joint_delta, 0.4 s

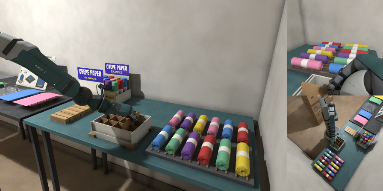R joints 107 31 104 -13 53, -108 -662 75, 31 -62 -72, -84 -54 11, 0, tips 15 41 124, 21 53 125, 4 53 125. Torso joints 480. Base. Camera -785 -343 432, 83 -46 -32, -49 -87 0

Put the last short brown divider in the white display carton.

R500512502486500501t501519492i499489495m501493496 B500500500
